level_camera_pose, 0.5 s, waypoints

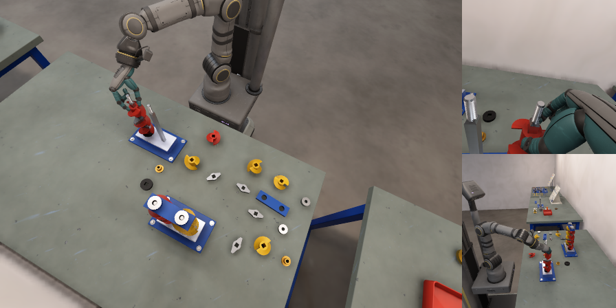R -265 542 408, 29 87 -41, -81 0 -58, 12, tips 14 22 104, 13 56 105, 5 38 53. Base. Camera 1502, 7 90 42, 100 -8 0
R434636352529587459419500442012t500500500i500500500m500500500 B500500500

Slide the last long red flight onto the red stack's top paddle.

R434640352529587459419500442013t500499500i500501500
